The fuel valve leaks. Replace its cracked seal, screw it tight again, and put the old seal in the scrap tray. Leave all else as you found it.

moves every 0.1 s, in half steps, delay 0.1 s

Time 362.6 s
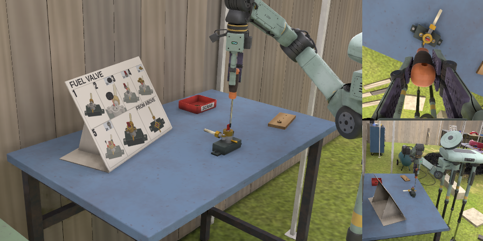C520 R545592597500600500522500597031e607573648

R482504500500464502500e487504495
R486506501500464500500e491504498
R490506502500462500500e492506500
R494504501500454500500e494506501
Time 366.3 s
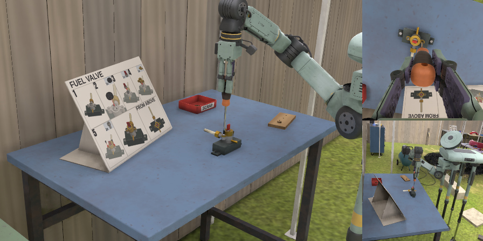C520 R541598597500600500455500411031e602579649

R500506500500520500500
R500506500500526500500
R500508500500532500500
R500508500500544500500
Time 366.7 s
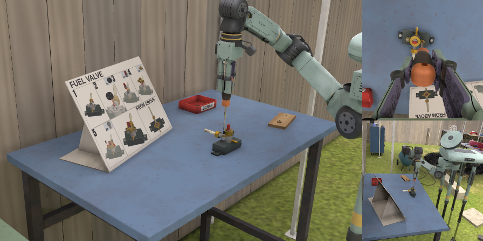C520 R541599597500600500444499417031e604578649

R498508500500556500500
R498508500500562498500
R498508500500562498500
R500508500500562500500
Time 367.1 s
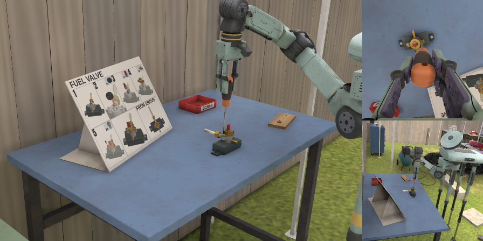C520 R541599597500600499417499445031e607574648

R500508500500562500500e506494499
R498508500502562500500e502498498
R498508500500562498500e496502501
R498508500500562500500e497506503
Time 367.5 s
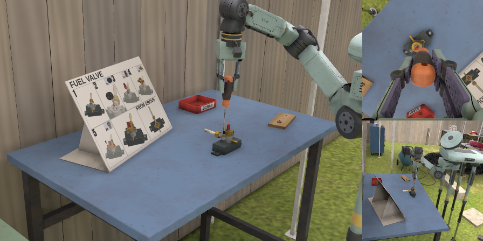C520 R541599597499600500401499488031e609571647

R500508500500562500500e502500502
R498508500500562500500e497506503
R498508500500562498500e500502502
R498508500500562498500e508492498
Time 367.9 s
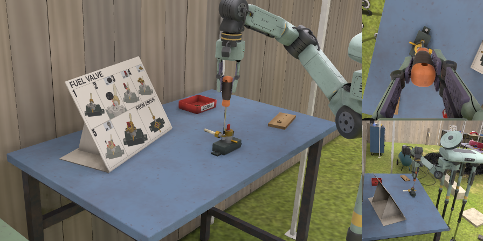C520 R541599597499600500406499534031e608571647

R500508500500558500500e500504502
R500508500500534500500e493514506
R498508500500514500500e495510505
hold
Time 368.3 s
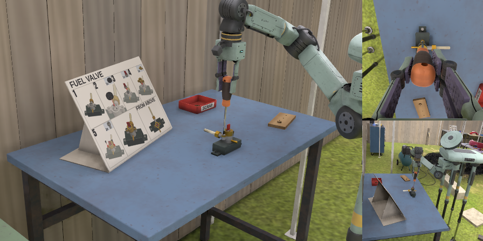C520 R541599597499600500426500567031e608571647

R500508500
R500508500500502500500
R498508500500516498500
R498508500500530498500
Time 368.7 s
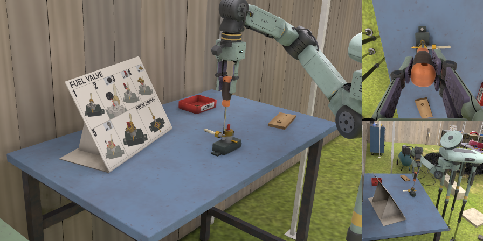C520 R541599597499600500427499568031e608571648

R500508500500536500500e502502502
R500508500500536500500e493514506
R498508502500536498500e497508503
R498508502500536498500e506496501
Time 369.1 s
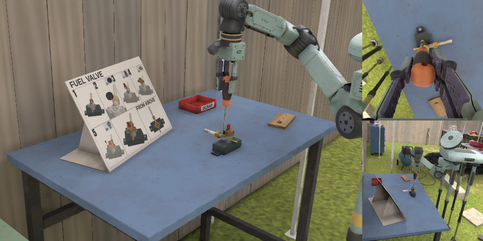C520 R541599597499600500446500584031e608571647

R500508500500538500500e500502502
R500508500500538500500e493512506
R498508500500536500500e497506503
R498508500500534500500
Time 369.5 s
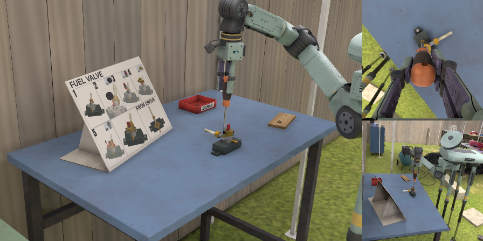C520 R541599597500600500471500596031e608571647

R500508500500522500500
hold
hold
R498508500500518500500
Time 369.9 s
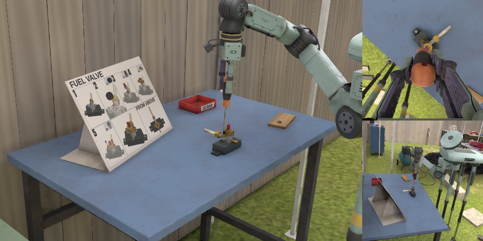C520 R541599597499600500487500599031e609570647

R498508500500532500500e498504502
R498508502500536500500e493516508
R498508502500538500500e497508505
R498508502500540500500e506496501
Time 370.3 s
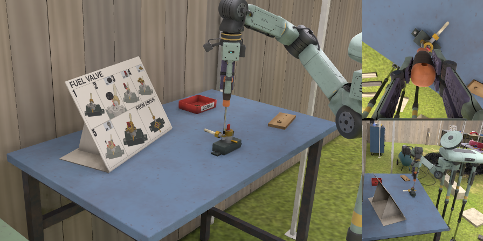C520 R541599597500600500505500600031e609571647

R500508500500536500500e502500502
R500508500500522500500e498506502
hold
hold
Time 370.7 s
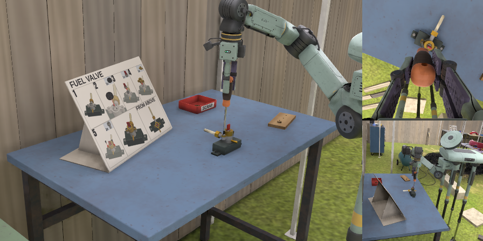C520 R541599597499600500527500596031e609570647

hold
R498508500500518500500
R498508500500534500500e500502502
R498508500500540500500e493512506
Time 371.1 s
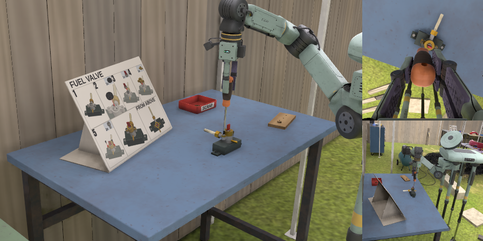C520 R541599597500600500535500594031e609570647

R498508502500540500500e499506504
R498508502500540500500
R500508500500540500500
R500508500500540500500e502500502
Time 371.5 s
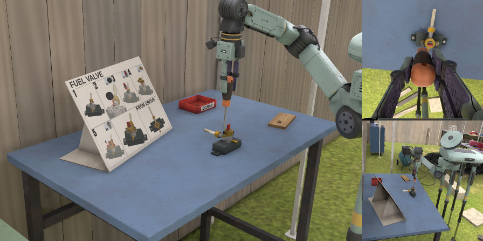C520 R541599598500600500559500580031e609570647

R498508500500538500500e493514506
R498508502500526498500e493514506
hold
hold
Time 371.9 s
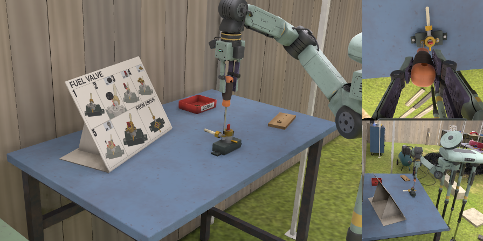C520 R541599598500600500574500567031e609571647

hold
R498508500500518500500
R500508500500532500500
R500508500500538500500e502500500
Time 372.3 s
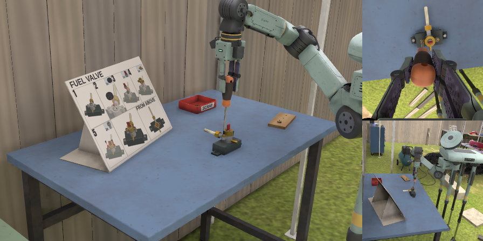C520 R541599598499600500579500562031e609571647

R500508500500536498500e491514504
R498508500500526498500e491512504
hold
hold
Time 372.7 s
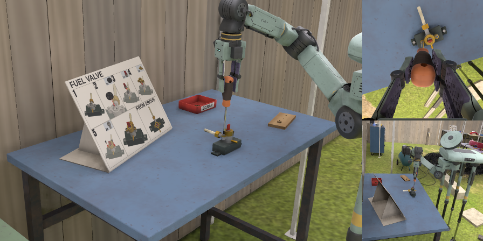C520 R541599597500600500589500546031e608571648

hold
R498506502500498500500
R498504502500492500500
R498500500500488500500
R500498500500488500500
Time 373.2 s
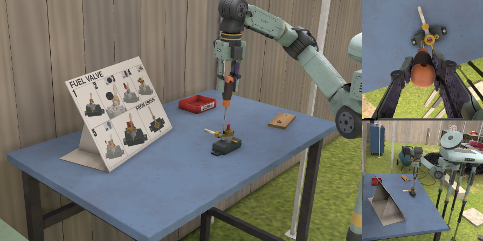C520 R541599598500600500588500548031e608572648

R500494500500492500500
R500490500500494500500
R502488498500484500500
R502484498500472500500
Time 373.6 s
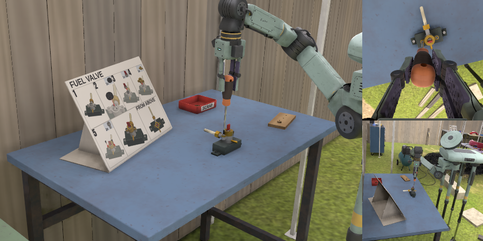C520 R541598598500600500584500554031e607572648

R500486498500466500500
R502488498500462500500
R501490496500462500500
R501490496500462500500
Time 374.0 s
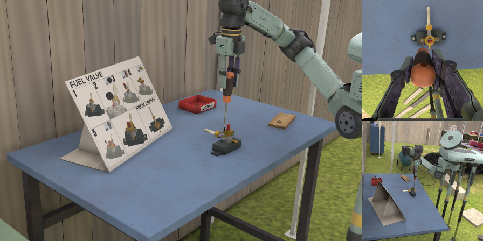C520 R541595597500600500568500573031e605573647

R501490496500462502500
R503490497500462502500e498500498
R507492496501464504500
R511490496502464508500
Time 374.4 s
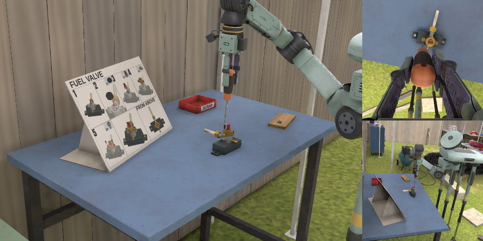C520 R541593596499600500544501590031e603575647

R513492495502464510500
R513494493500464510500
R513494493502464510500e513506512
R515494495502464510500e527490511
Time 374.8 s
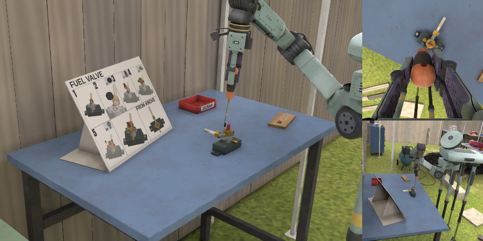C520 R544591595492600500518502598031e605577649

R515492493504464509500e524492509
R512494491504464511500
R510496492504464511500
R510498490506464511500
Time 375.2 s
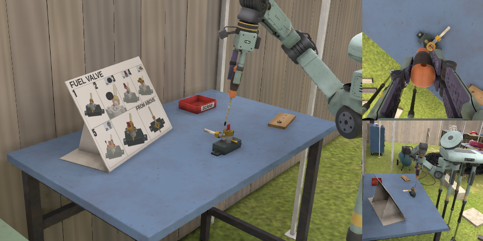C520 R547590593484599500490499599031e609576651

R510498490506464511500e516496507
R510498488506464511500e524492507
R512498489508466510500
R510500488510464510500
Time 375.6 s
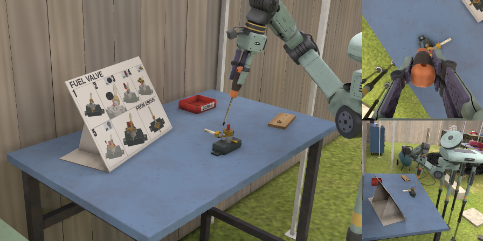C520 R549589591476597499464492593031e611577653

R508500488508466510500
R507500486508466510500
R507502486511466512500e513496505
R507502484513466512500e522490506
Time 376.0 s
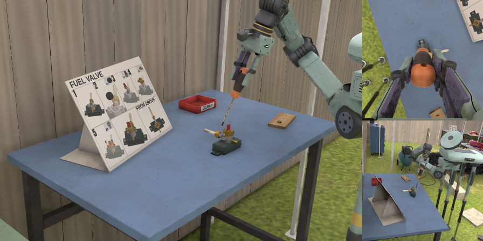C520 R551589588468595498441482579031e611580654

R506504482513466512500
R504504481513466512500
R504504481513468512500
R504506481515468511500
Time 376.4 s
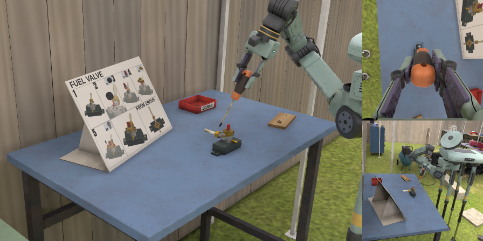C520 R552590585460592498426468559031e613580655

R502506481515468513500
R502508479515468513500
R501508477517468513500
R501510475517470513500
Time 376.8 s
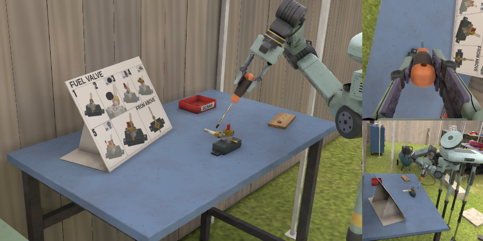C520 R553592580452588498418455535031e610582655

R499510476517470513500
R497510476519470512500
R497512474519470512500
R496514472519470514500
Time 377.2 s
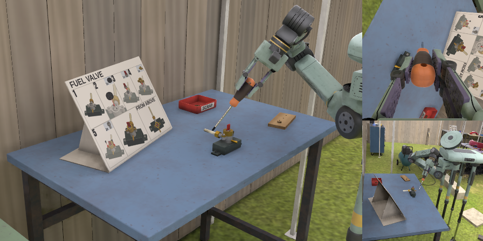C520 R553594575444583498417444508031e608583654

R494514473521472514500e478508492
R494514473521474514500e478506490
R492518471521472514500e484502491
R491520469521472514500e488498490
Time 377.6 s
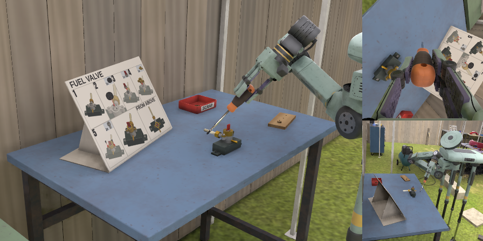C520 R551597569436577498425437481031e603584652

R491518467524474515500e485494489
R491520467524474515500e483496485
R489522466524474515500e474502483
R487522466524476515500e469504478
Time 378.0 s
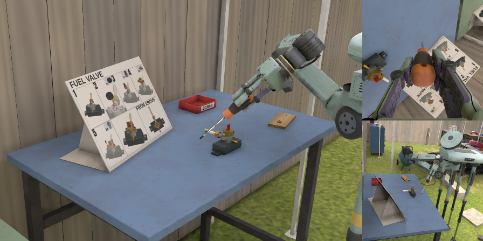C520 R549602562429570497438435455031e600583650

R486524464526478515500e473496477
R486526462526478517500
R486526462526478517500
R486528462528478516500e477482470
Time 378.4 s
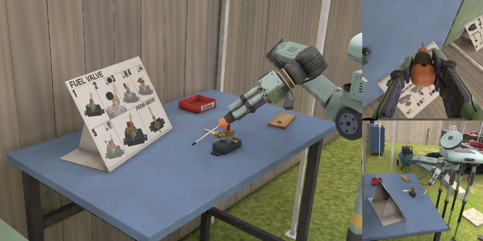C520 R546607554421562497455440434031e594582645

R481530461528478516500e460504464
R481532459528480516500e455508461
R481536457528482516500e455502454
R481536459528484516500e453510451
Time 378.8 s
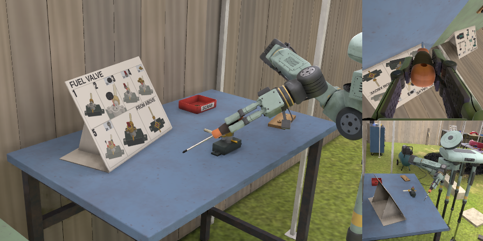C520 R542614545415552497474453416031e586581637

R481538459528484518500e458506448
R479540459528486518500e460504445
R479542458529486520500e462498439
R478548456529488520500e464492428
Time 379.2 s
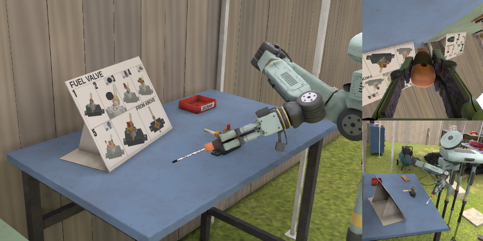C520 R537622536409541497490470405031e577582626

R478552456529490522500e464492418
R479556458527490523500
R481566457523492524500
R483572459518496525500
